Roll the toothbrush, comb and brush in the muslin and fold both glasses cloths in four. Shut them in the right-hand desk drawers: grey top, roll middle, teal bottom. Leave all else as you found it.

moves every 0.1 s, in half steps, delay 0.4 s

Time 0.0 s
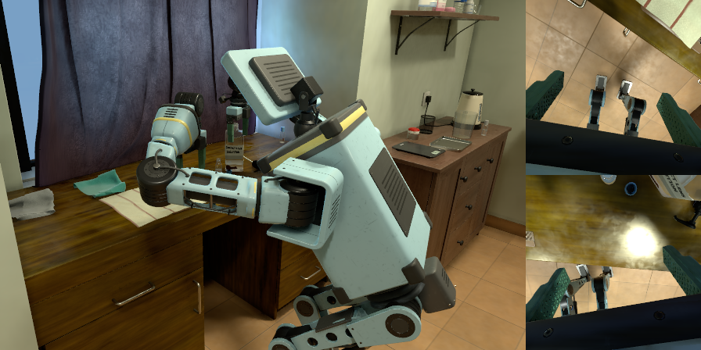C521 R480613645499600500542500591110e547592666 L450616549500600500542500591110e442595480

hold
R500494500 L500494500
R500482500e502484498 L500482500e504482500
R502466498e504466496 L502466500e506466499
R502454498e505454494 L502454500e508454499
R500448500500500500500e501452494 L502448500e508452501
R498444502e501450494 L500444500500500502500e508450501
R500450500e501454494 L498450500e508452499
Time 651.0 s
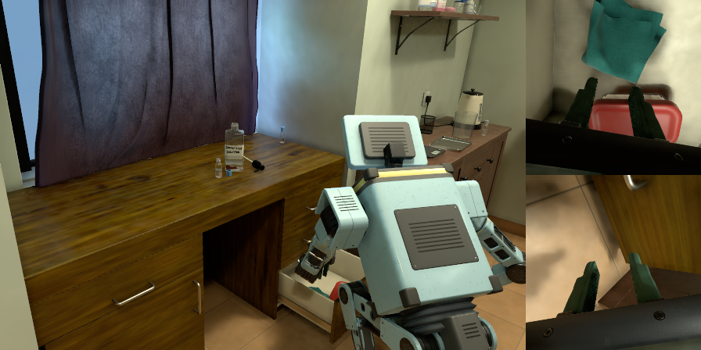C521 R674800646448570549460429558036e757716588 L583789670495599489568511572038e555738605

L495476490499500490500
hold
hold
hold
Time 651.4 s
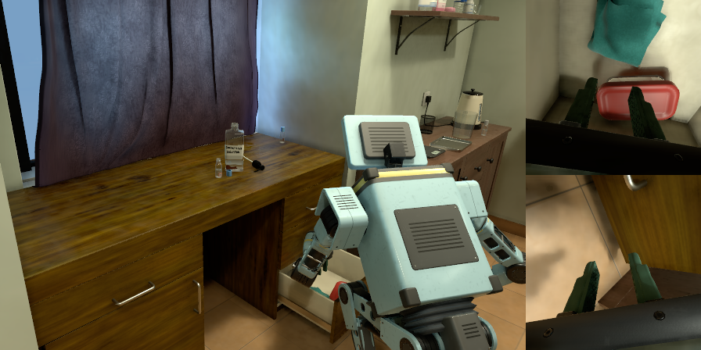C521 R674800646448570549460429558036e757716588 L582781667507599490569502573038e550739601

L501484492506498497540
L500466482510498495540e474502474
L498458474512498495540e458496474
L498458474512500495534e452490478
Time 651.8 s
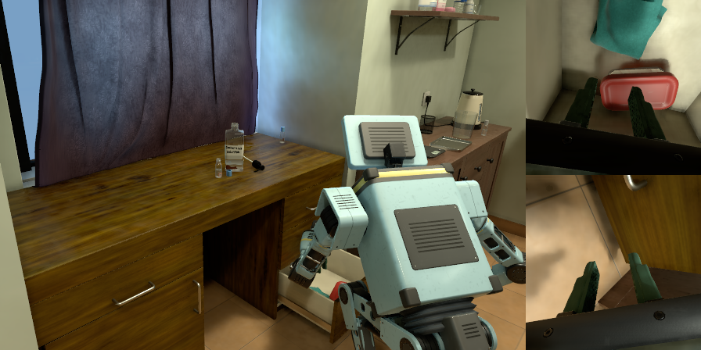C521 R674800646448570549460429558036e757716588 L582779666510599490569501573038e550739600

L498458474512500495500e454488478
L498460474510498495500e458486480
L499474484e473492488
Le490496497
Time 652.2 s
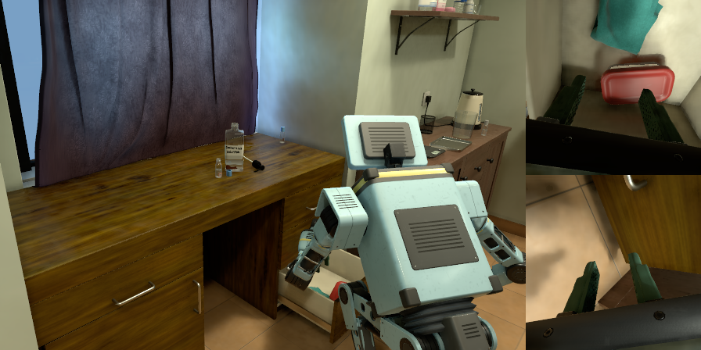C521 R674800646448570549460429558036e757716588 L582772662513599498568493573078e542738595

L500500500
hold
hold
hold
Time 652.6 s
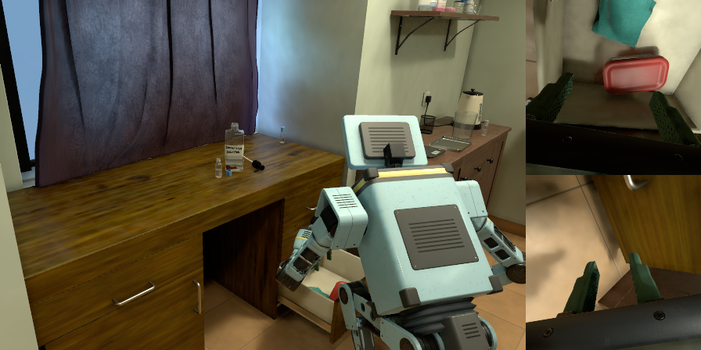C521 R674800646448570549460429558036e757716588 L581765658515599504567486573090e537736592

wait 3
R474502498498492502500 L489496483504500498496e473492484
R446502497496484504500 L481490464506500499500e451484466
R436502496494480503500 L478490454506500499496e454484456
R436502494492480501500 L480492454504500498500
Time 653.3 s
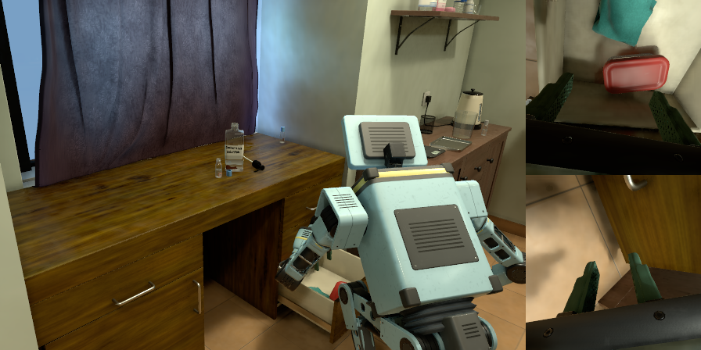C521 R674800646448570549460429558036e757716588 L581766658515599504567487573090e537736592

R438502495492480501500 L478492454504500500500
R438500495492478503500 L478490454506500501496
R438502495492478503500 L478490456506500499500
R440500495494480503500 L478492458504500498496
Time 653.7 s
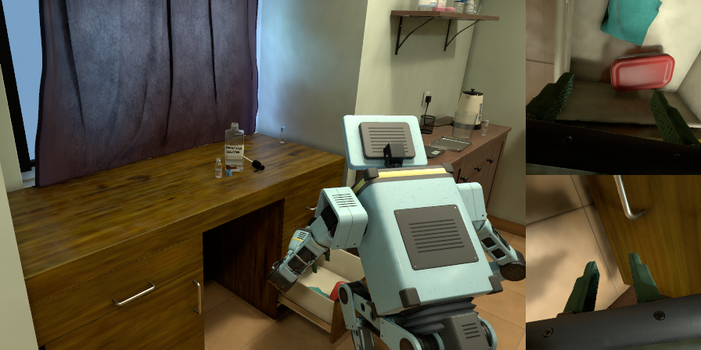C521 R659800645440571537453431555036e755721600 L576763648516598508567483572086e528734583

R462500497496488502500 L486494475
R488500499 L495498492502500500496
L500500500
L500500500500500500496
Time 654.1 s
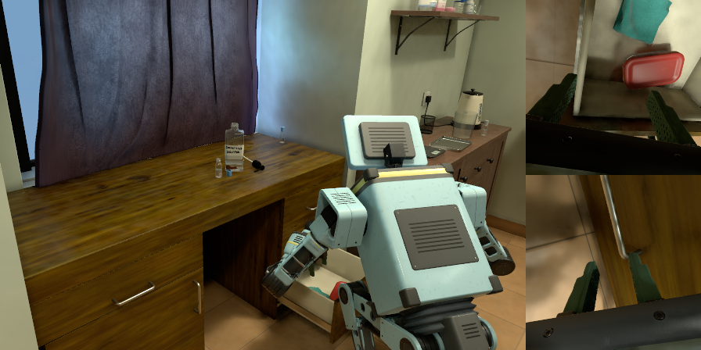C521 R647800644434571525447432551036e750725614 L572761639517598512567480572078e521730572

R500500500
L500500502500500500496
hold
L500500500500500500496
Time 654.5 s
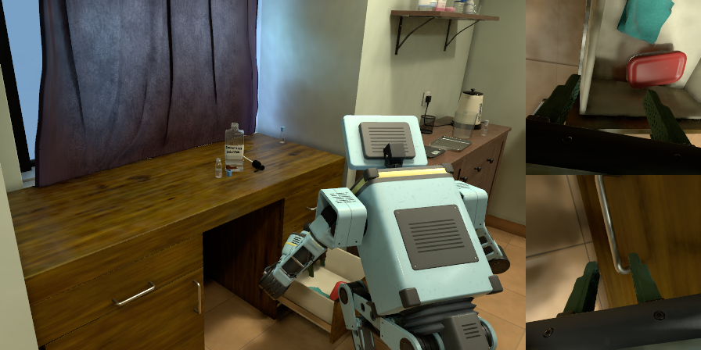C521 R646800644434571524446433551036e750725616 L572761639517598513567479572070e521730570

hold
R498502500
R490510503
R481518506
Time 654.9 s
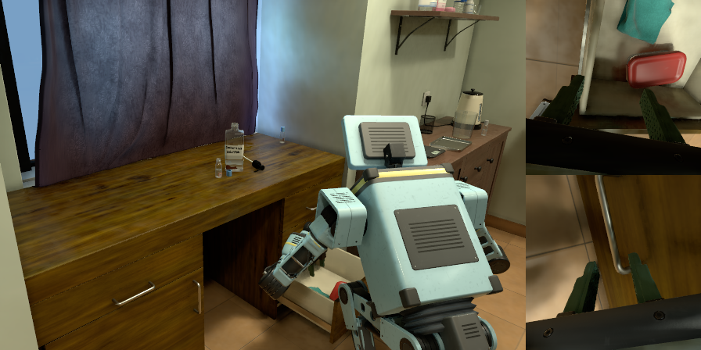C521 R646800644434571524446433551036e749725616 L572761639517598513567479572062e521730570

R477520506
R479518506 L500500500500500500503
R480518504
R484516505
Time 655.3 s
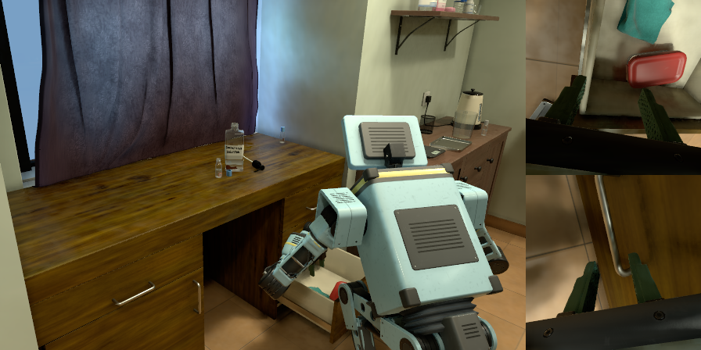C521 R644802645434571524446433551036e747727616 L572761639517598513567479572062e521730570

R490508503 L502500500500500500495
hold
L500500500
hold
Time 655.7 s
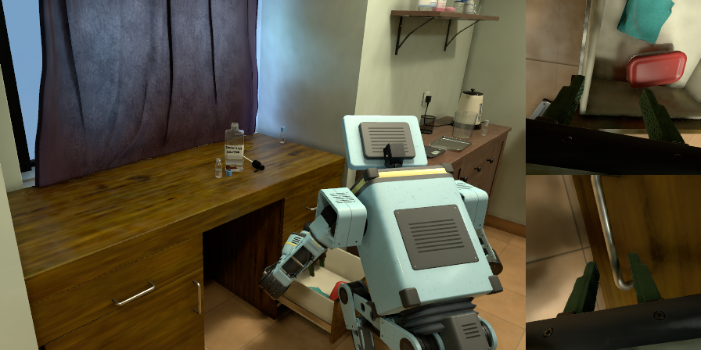C521 R640806646434571524446433551036e743731617 L572761639517598513567479572065e521730570

hold
hold
R500500500500500500464
hold
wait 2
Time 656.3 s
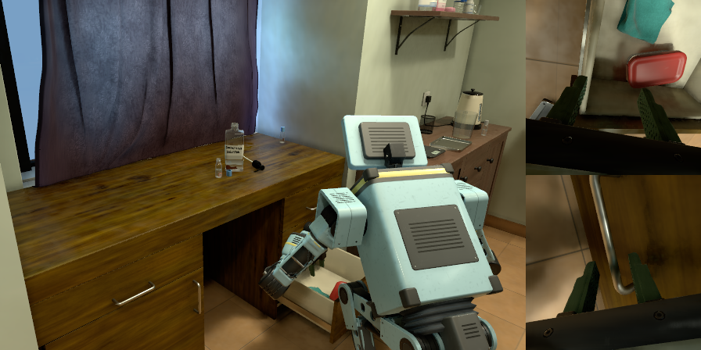C521 R640806646434571524446433551036e742731617 L572761639517598513567479572060e521730570

hold
hold
hold
hold
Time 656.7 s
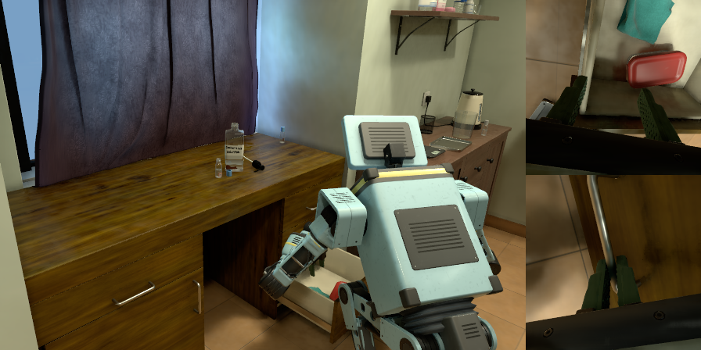C521 R639806646433571524446432550010e742731617 L572761639517598513567479572060e521730570

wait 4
R496504504
R489504511
R480506520
R474506526
R471506528
R473504528
R473504528
R471504528
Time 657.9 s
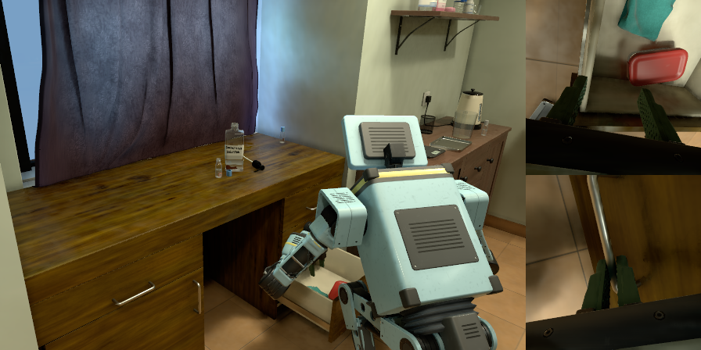C521 R636806649433571524446432550010e739732621 L572761639517598513567479572060e521730570

R471504530
R471504528
R471504528
R469504527
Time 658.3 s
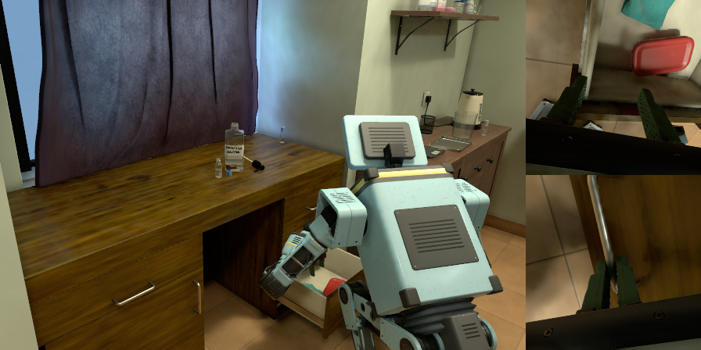C521 R631806655433571523446433550010e734734626 L572761639517598513567479572060e521730570

R471504528
R471504528
R473504528
R473504528
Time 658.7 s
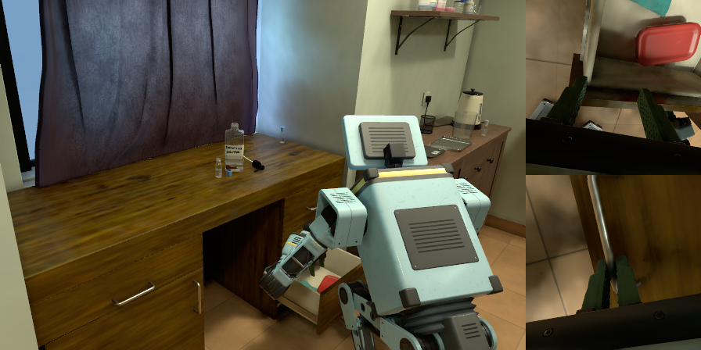C521 R624806661433571523446433550010e728735631 L572761639517598513567479572060e521730571

R473504528
R473502530
R471502530
R473502528
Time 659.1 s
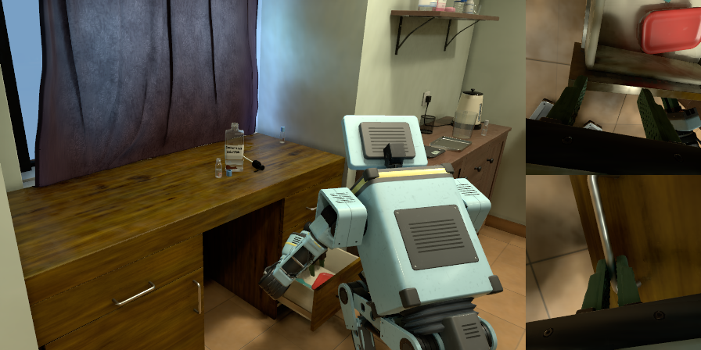C521 R618806666433571523446433550010e723736636 L572761639517598513567479572060e521730570

R484502519
hold
hold
R489502515
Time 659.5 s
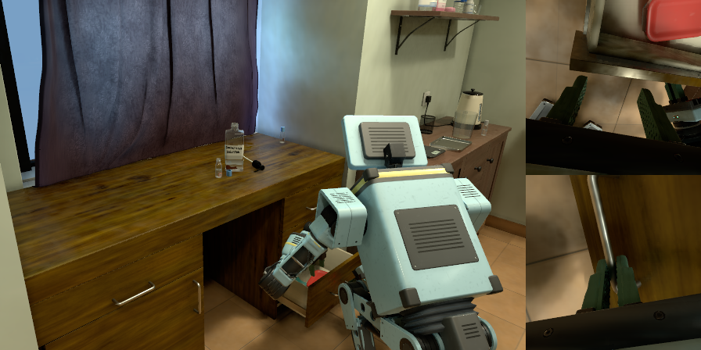C521 R612806672433571523446433550010e716736640 L572761639517598513567479572060e521730570

R475502528
R469502533
R469502531
R469502531
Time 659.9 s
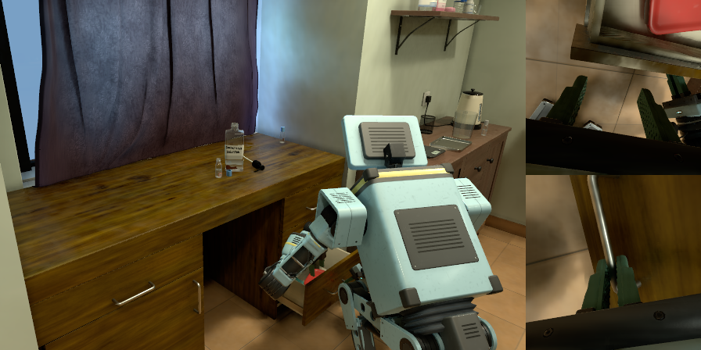C521 R610806674433571523446433551010e715736642 L572761639517598513567479572060e521730570

R469502533
R471502532
R473502530
R471502528
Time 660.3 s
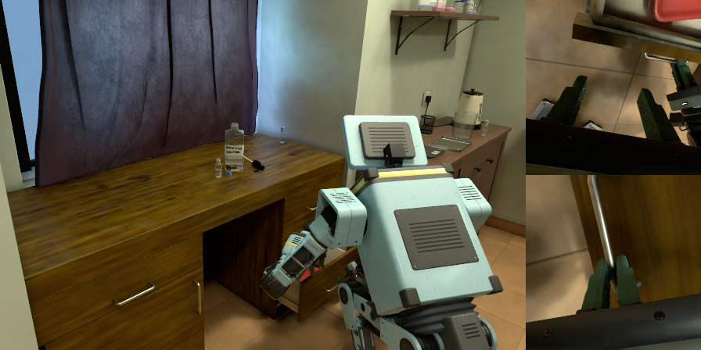C521 R603806680433571523446433551010e707735647 L572761639517598513567479572060e521730571

R471502530
R469502529
R469502529
R469502529
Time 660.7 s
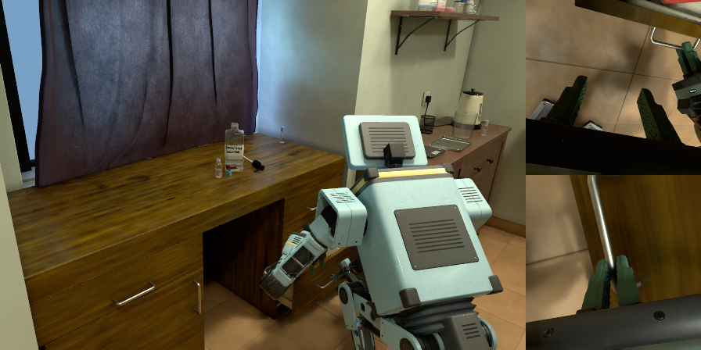C521 R597806686433571523446433551010e699733651 L572761639517598513567479572060e521730571

R471502528
R474502524
R478502522
R478500520
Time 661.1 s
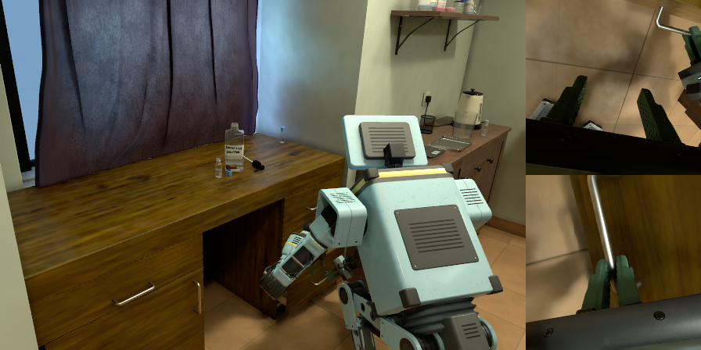C521 R591806692433571523446433551010e690730655 L572761639517598513567479572060e521730571

R478500520
R480500518
R484500517
R485500513
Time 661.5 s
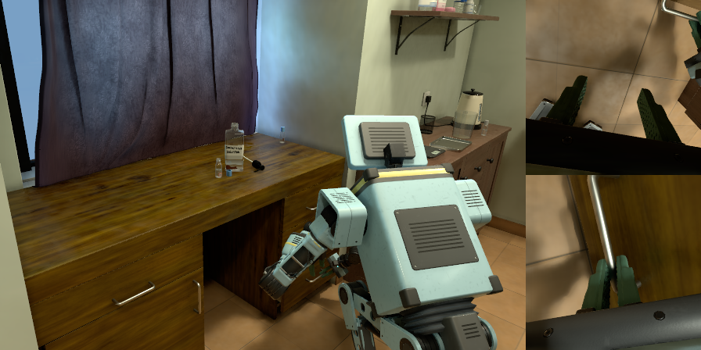C521 R586806697433571523446433551010e683727658 L572761639517598513567479572060e521730571

R487500513
R489500511
R491500509
R491500509
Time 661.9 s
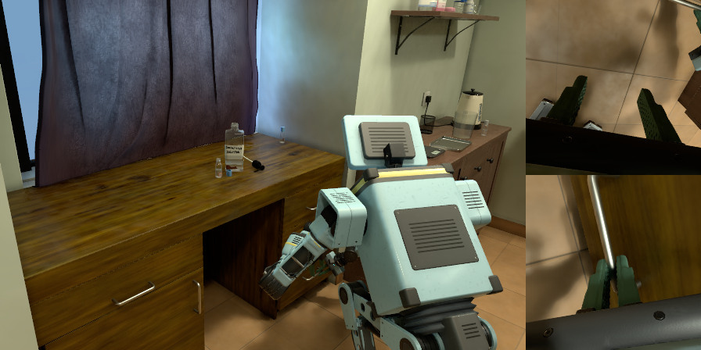C521 R583806700433571523446433551010e677724660 L572761639517598513567479572060e521730571

R491500511
hold
hold
hold
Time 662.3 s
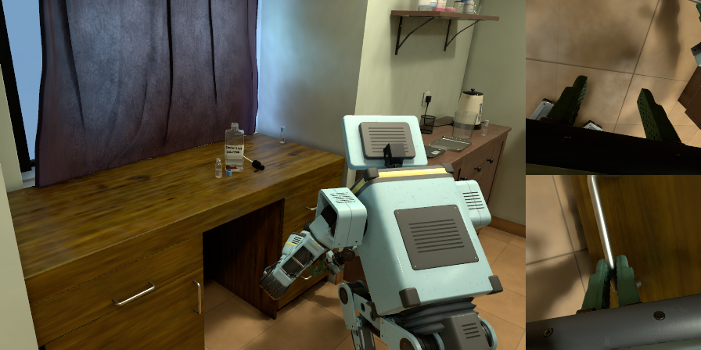C521 R581806701434571523446433551010e674723660 L572761639517598513567479572060e521730571

R493500509502502502528
R495500508
R498500502
R505500494
hold
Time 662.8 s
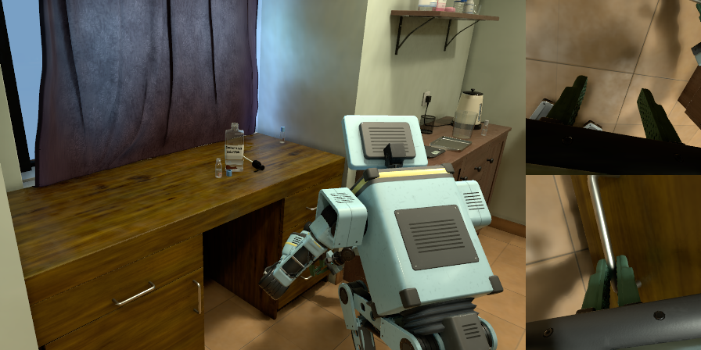C521 R581806701434572522445434551010e674723660 L572761639517598513567479572060e521730570

hold
hold
hold
hold
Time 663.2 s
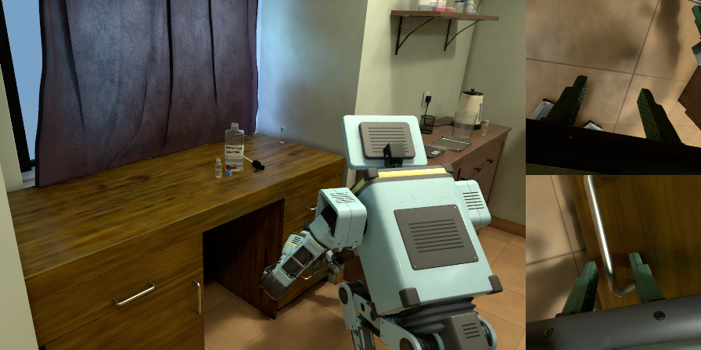C521 R581806702434571523446433551038e674723660 L572761639517598513567479572060e521730570

R500502498
hold
R500502498
hold
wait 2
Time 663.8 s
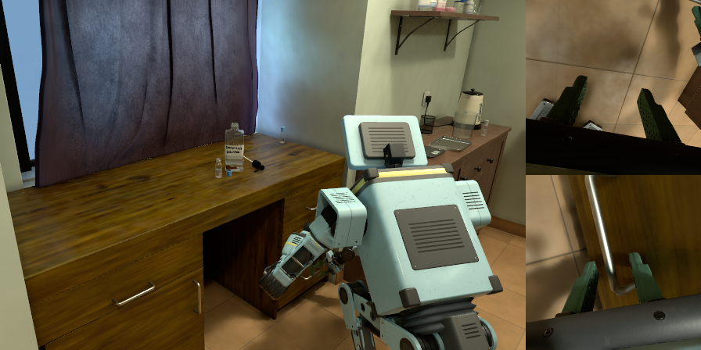C521 R581806701434571524446433551038e675723660 L572761639517598513567479572060e521730570

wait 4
R500498500
hold
hold
hold
R503496490502502498500
R509486487506506497500e533520489
R515480487508508497500e540526483
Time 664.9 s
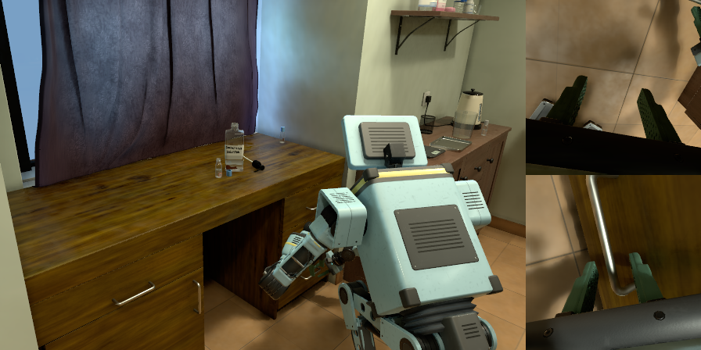C521 R581806701434571524446433551038e675724660 L572761639517598513567479572060e521730570

R515478493510510497500e536526477
R515480491510510497500
R517480487510510497500
R525480470510508497500
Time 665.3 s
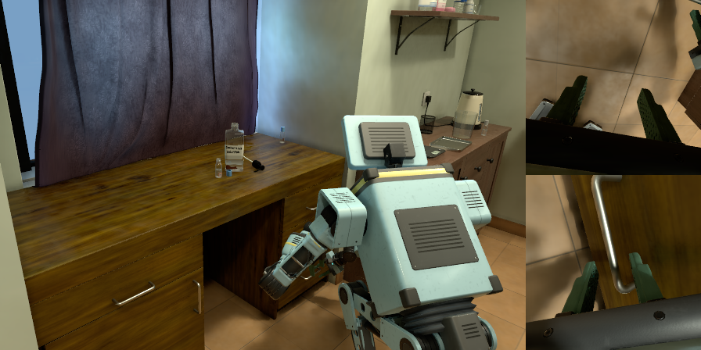C521 R583803699436571529447432550038e681727657 L572761639517598513567479572060e521730570

R532480453512508499500
R535478443514510501500
R535476441514510503500
R535476441514510501500
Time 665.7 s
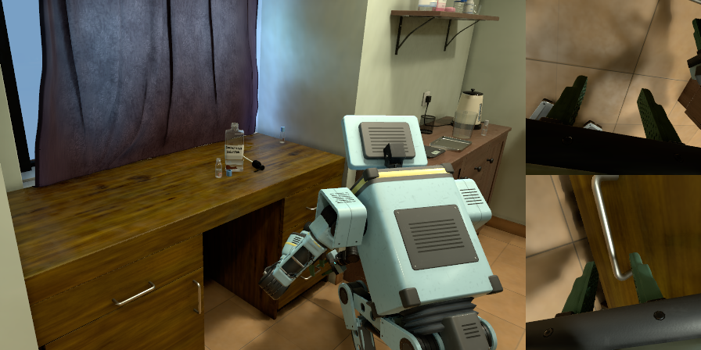C521 R588798694440570539449429548038e688733651 L572761639517598513567479572060e521730570

R535480445512508501500
R521488466
R507498489502502500500
hold
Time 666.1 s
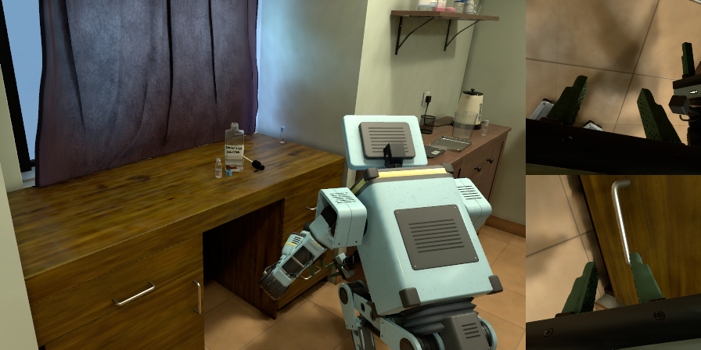C521 R595794683443566549452425545038e700740638 L572761639517598513567479572060e521730570

hold
hold
hold
hold
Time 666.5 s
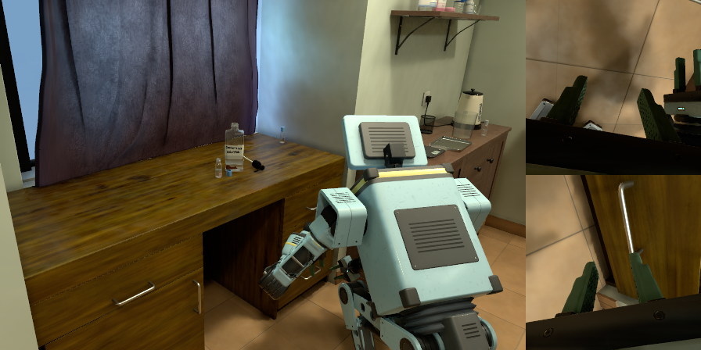C521 R598792679444564552454423544038e703742634 L572761639517598513567479572060e521730570

R498502498
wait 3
R502498500
R502494502e502496498 L500496500e502498500
R502488502e502492496 L500488498e504494500
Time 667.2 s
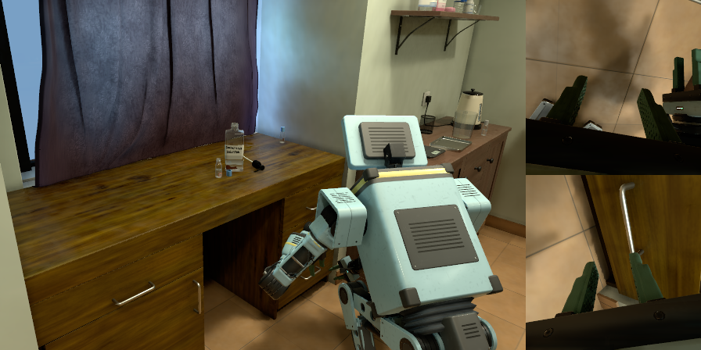C521 R597793679443564552454423544038e702742634 L572761639517598513567479572060e521730570

R500480500e501488492 L500480498e506490499
R500474500e501482492 L500474500e508486501
R500466500e501474492 L500466500e508478501
R500456502e501468492 L500456500e508472501
R500448502502500500500e501462494 L500450500e508468503
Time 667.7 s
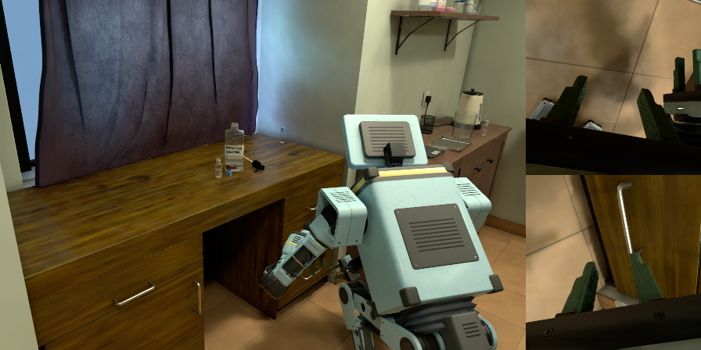C521 R598790679444564552454423544038e703740633 L572759639517598513567479572060e521729570

R500444500e502460496 L500444500e508466505
R500452500e501458494 L500450502e508464503
R500454500e499456494 L500454500e506460499
R500456500e499454494 L500458500e507458495
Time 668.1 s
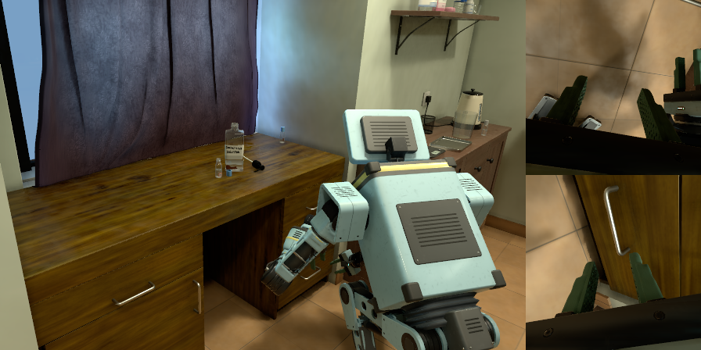C521 R598781679443564552454423544038e703734631 L572750639517598513567479572060e523723571

R500454502e499452494 L500456500e507456495
R500456502e497452492 L500456502e507456495
R500458500e497452492 L500458500502500500500e507454495
R500458500e499452494 L500458500e507456495
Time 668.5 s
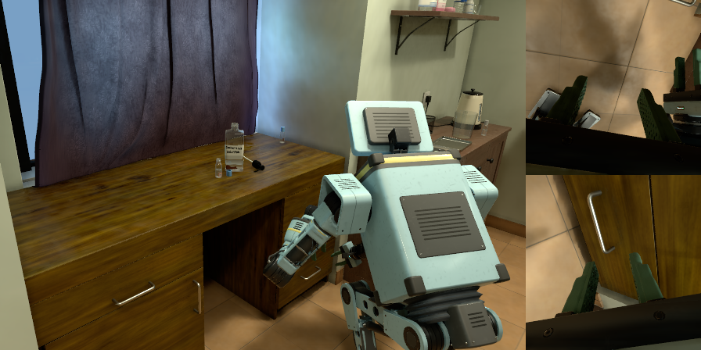C521 R598769679443563553454423543038e703724630 L572738639517598513567479572060e525715571

R500458502e499452494 L500458500e507456495
R500460502e497452494 L500460500e507454495
R500458500e497450494 L500458500e506454497
R500458498e497450494 L500458500e506454497
